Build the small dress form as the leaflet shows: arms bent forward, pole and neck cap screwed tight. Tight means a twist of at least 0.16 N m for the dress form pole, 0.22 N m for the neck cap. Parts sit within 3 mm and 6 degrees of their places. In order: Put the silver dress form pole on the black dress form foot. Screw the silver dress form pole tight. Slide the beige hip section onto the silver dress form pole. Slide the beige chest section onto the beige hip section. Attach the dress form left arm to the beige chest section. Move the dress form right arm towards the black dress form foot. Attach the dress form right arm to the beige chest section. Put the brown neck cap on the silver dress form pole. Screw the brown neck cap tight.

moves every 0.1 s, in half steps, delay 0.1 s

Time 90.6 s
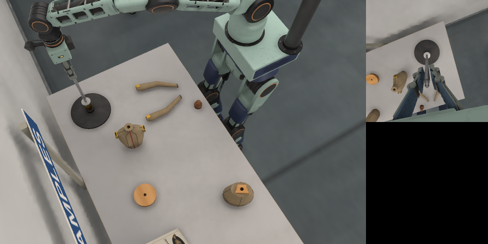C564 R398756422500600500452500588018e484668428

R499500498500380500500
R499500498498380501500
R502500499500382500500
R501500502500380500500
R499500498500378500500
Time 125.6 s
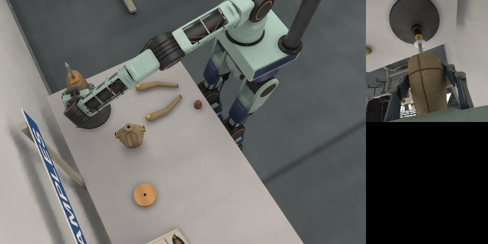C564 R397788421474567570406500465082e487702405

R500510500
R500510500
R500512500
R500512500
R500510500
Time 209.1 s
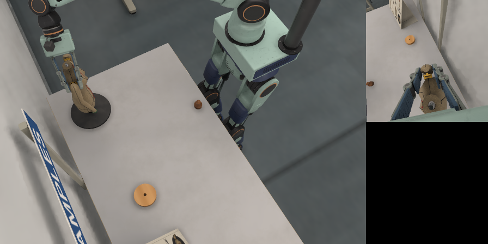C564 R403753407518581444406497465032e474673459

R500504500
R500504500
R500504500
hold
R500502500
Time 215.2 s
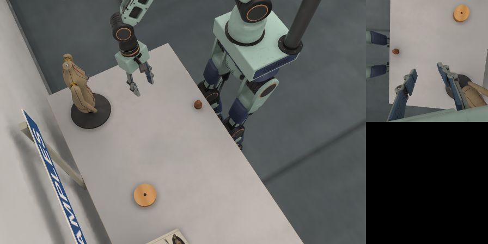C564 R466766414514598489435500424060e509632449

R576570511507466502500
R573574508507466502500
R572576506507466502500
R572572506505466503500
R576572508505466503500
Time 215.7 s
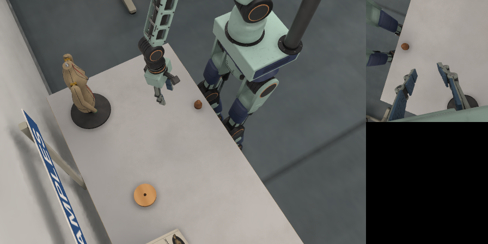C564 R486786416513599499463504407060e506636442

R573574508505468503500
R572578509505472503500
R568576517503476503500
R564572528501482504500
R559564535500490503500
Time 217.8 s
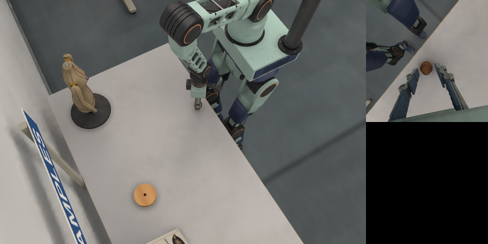C564 R518824428503600502491502400048e498672404

R504518502e502530483
R504512502498500501500e500520490
hold
hold
R500500500
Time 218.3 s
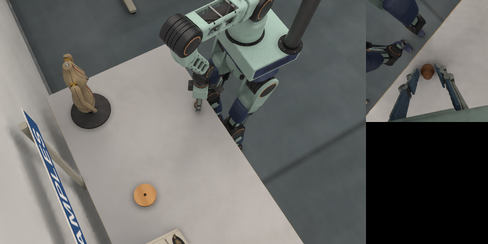C564 R519828429500600500491500400048e498678400

hold
R500500500500500500476
hold
hold
hold
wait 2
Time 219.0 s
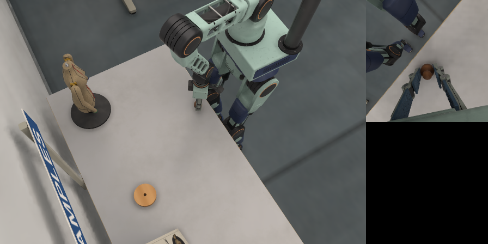C564 R519828429500600500491500400036e498678400

hold
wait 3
R492486493
R483472485498496501500
R467462472500490500500
R453458461500484500500
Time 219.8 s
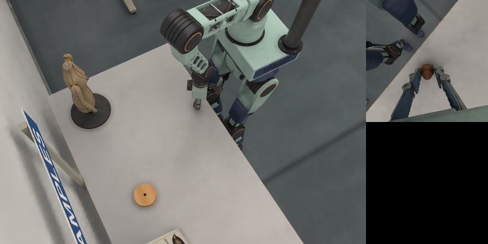C564 R517825427500600499493499400036e499673401

R441452453500478500500
R435448452500474500500
R432444457500472500500
R427438467498470501500
R428430481498468501500
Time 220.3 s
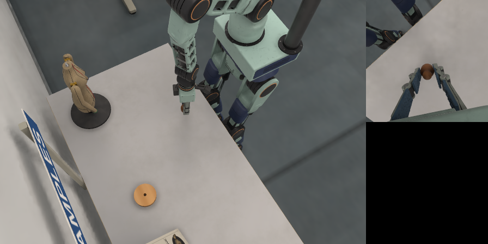C564 R502812416500600500514500401036e503654413

R432426496500468500500
R431424504500466500500
R432428509500468500500
R436428510500468500500
R438424509500466500500
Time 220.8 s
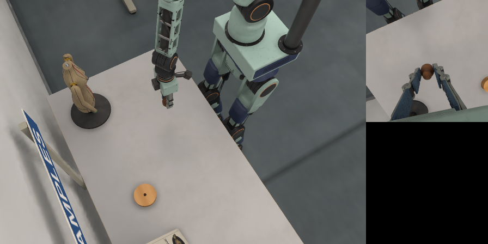C564 R483792414500600500543500410036e502640438

R438422509499466498500
R436424510499468498500
R438426509499468498500
R441426509500466500500
R444426510500466500500e513492541
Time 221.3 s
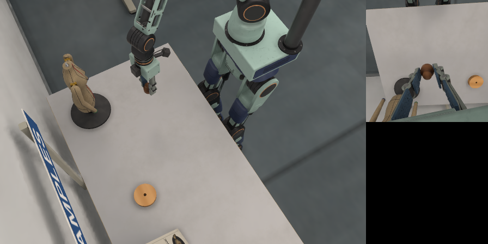C564 R466771417500600500569500427036e506633457

R444424510499468498500
R436424510499468498500
R429426508500466500500
R428430509500464500500
R431434510499466498500
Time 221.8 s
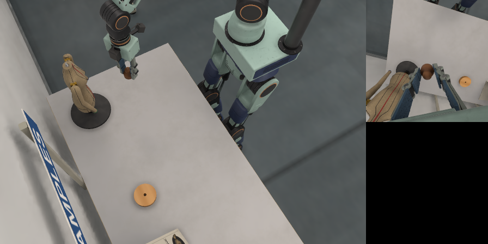C564 R449750421500600500588500452036e508632465

R425436509498466501500
R419438504498464501500
R413450504500464500500
R409464502500464500500
R405482494500466500500
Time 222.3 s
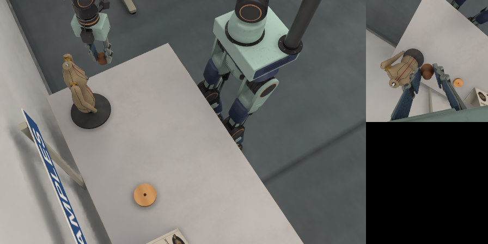C564 R428732424501600500599499483036e500638468

R400498488498466501500
R406512486500470503500
R416520488500474503500
R437518492500480503500
R457514494501486502500
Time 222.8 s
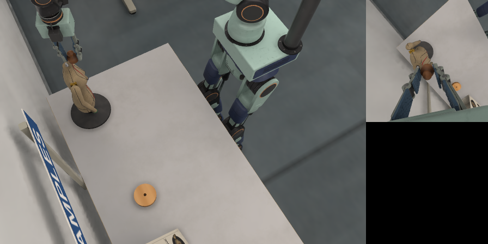C564 R404731422501600499599499512036e482658461

R478508495
R492504496
hold
hold
hold
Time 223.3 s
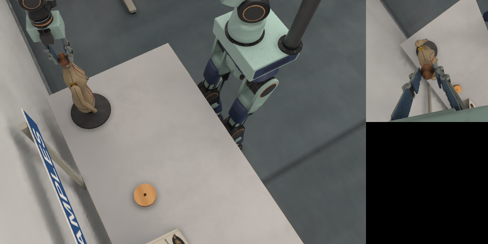C564 R398732422501600500598499519036e478665456

R500502500
R501502502
R503504503
R503506503
R501506502
R500506503
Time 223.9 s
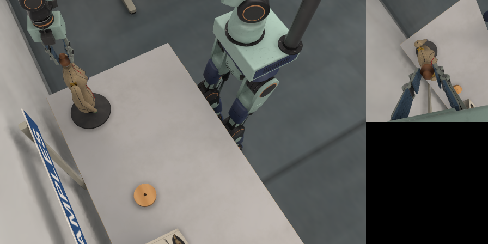C564 R398733422501600500598500519036e479664457

R500506503
R500506503
hold
hold
hold
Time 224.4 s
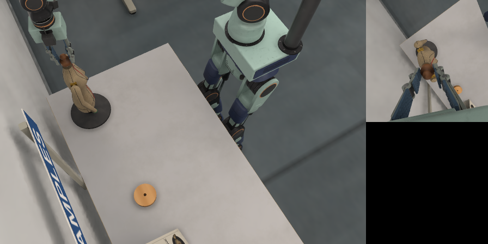C564 R398735422501600500598499518036e478665457

hold
hold
R497502500
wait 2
R500502500
hold
R500504500
R500504500
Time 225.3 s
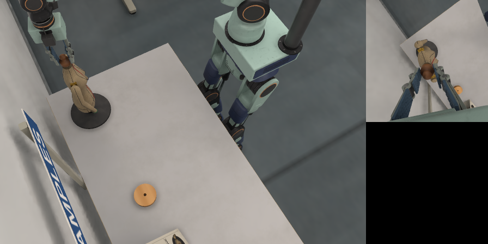C564 R398735422501600500598499519036e478665457

R500504500
hold
R500502500
R500502500
R500504500
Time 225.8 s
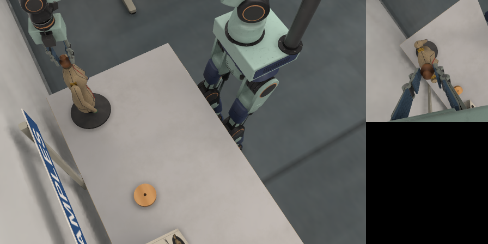C564 R398736422501600500598499519036e478665457

R500504500
hold
R500502500
hold
R501502502
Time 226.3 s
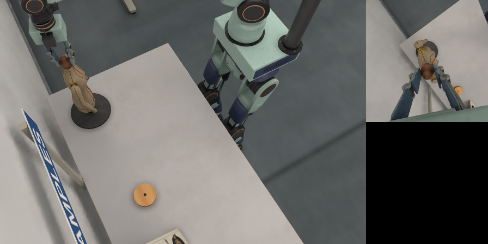C564 R398737422501600500598499518036e478665457

R501502502
R500502500
R500502500
R501504502
R501502502
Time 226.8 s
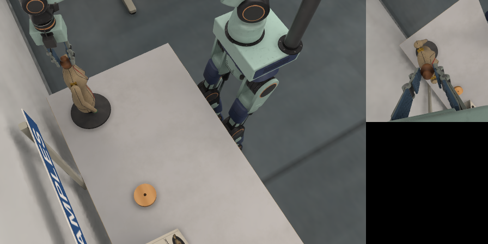C564 R398738422501600500598500518036e478665458

R500504500
R500506500
hold
R500500500
hold
hold
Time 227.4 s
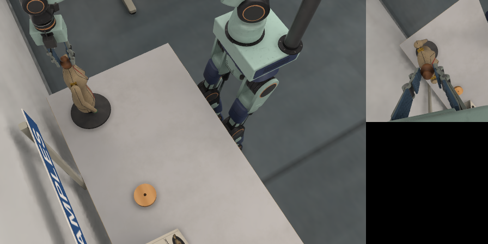C564 R398738422500600500598500518036e478665458

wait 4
R501502502
R501504502
hold
R500506500500512500500
R500506500500538500500
